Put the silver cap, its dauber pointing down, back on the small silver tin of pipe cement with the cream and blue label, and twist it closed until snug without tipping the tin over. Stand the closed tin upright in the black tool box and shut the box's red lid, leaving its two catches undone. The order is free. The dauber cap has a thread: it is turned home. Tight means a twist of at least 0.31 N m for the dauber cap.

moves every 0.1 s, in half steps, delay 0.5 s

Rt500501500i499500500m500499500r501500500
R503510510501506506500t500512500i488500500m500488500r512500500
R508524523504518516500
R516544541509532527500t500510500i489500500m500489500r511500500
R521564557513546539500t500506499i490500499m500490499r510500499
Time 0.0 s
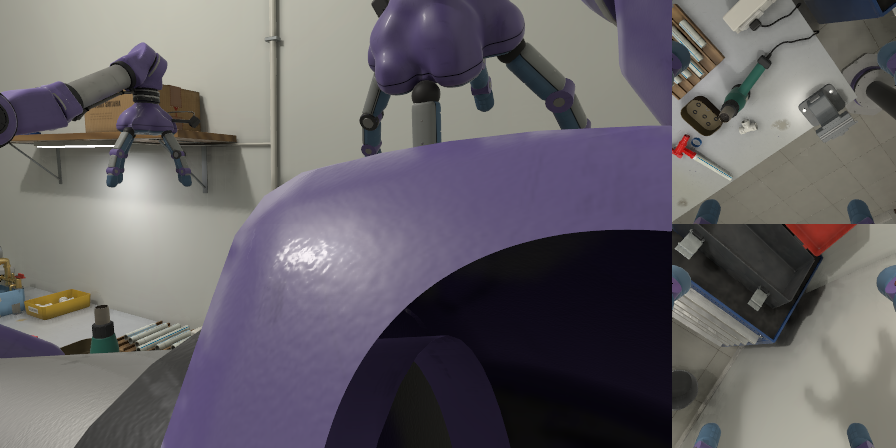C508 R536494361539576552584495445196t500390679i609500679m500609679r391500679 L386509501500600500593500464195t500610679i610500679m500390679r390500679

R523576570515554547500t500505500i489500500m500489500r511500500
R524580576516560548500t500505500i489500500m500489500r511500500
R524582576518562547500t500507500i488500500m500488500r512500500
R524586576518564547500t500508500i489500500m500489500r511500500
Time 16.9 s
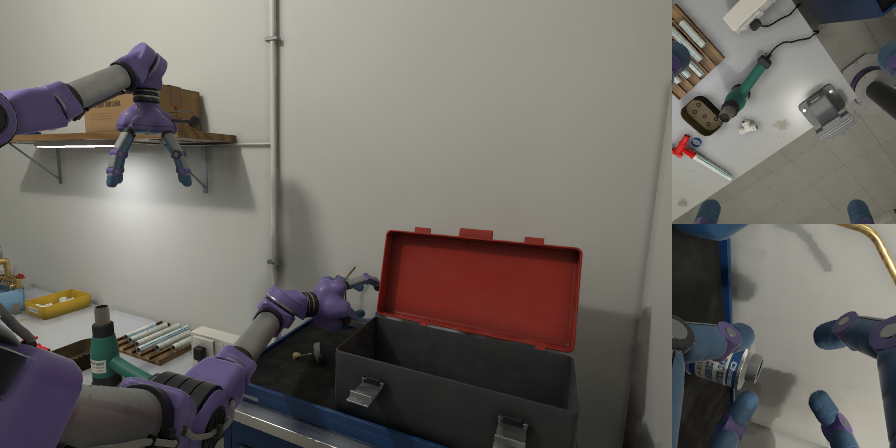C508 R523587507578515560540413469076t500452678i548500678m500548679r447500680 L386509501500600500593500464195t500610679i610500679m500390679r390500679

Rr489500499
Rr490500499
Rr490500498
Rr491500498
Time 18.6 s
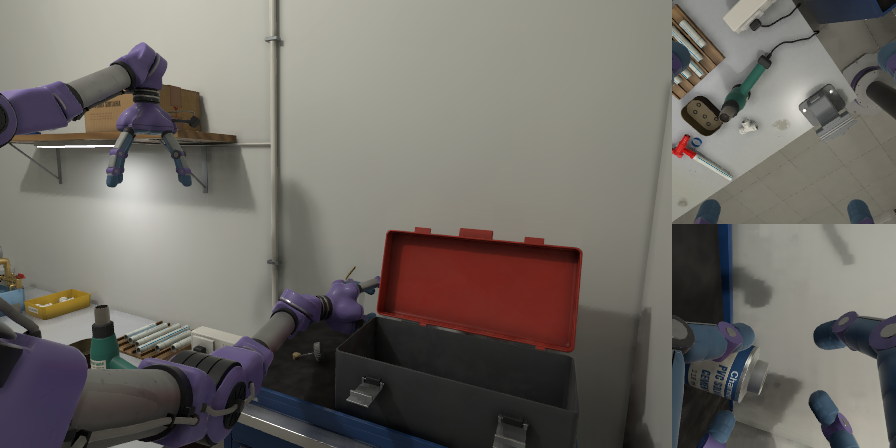C508 R534591511579515560539413470076t500452678i548500678m500548679r416500679 L386509501500600500593500464195t500610679i610500679m500390679r390500679

hold
Rt500511500r513500500
hold
Rr513500500
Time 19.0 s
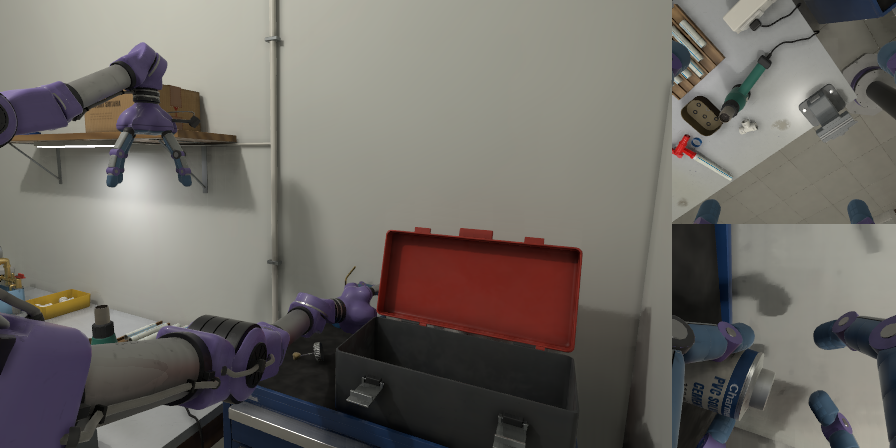C508 R540593512579515560539413470076t500452678i548500678m500548679r416500679 L386509501500600500593500464195t500610679i610500679m500390679r390500679

R500502500r512500499
Rr511500500
Rr511500499
Rt500499501r511500499
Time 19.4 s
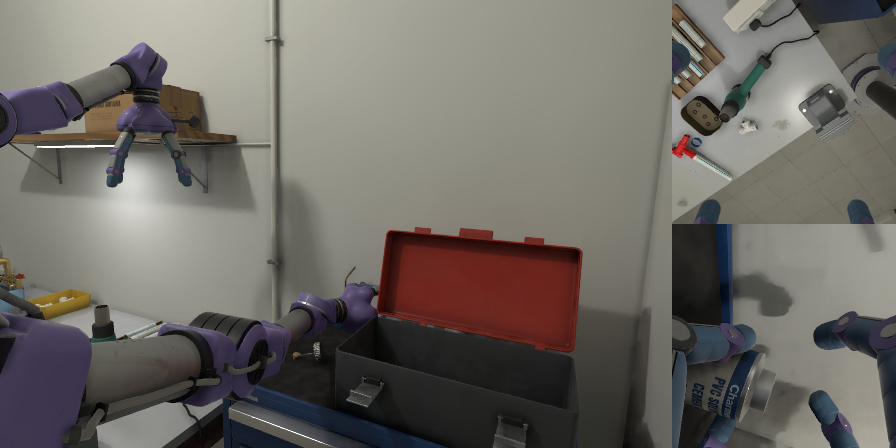C508 R540593512578515560539413470068t500460679i548500678m500548679r424500679 L386509501500600500593500464195t500610679i610500679m500390679r390500679

Rr512500499
Rt500500501
hold
Rt500503499
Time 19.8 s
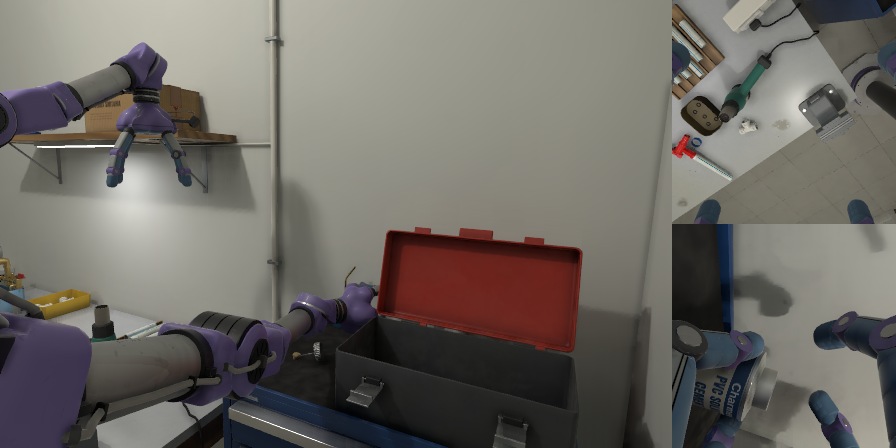C508 R540593512578515560539413470065t500463679i548500678m500548679r433500679 L386509501500600500593500464195t500610679i610500679m500390679r390500679

Rt500505498
hold
hold
R497496499
